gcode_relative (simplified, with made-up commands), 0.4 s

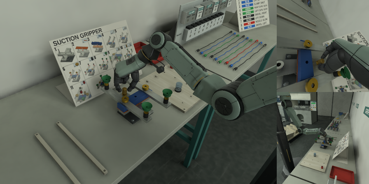R 360 -572 80, 2 -13 -99, 98 -21 4, 10, tips 19 35 148, 21 78 150, 8 52 89, -13 48 80. Base. Camera 611 143 669, -32 -71 -62, -93 36 6

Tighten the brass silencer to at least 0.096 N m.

G91 G1 X0.4 Y-0.4 Z-0.3 A0.4 B0.2 C-1.8 S0.0
M100 (thumb) 1.0 5.4 -1.5
M100 (index) 1.1 -6.1 -1.7
M100 (middle) -0.5 -0.6 -1.2
M100 (ring) 0.0 0.5 -1.6
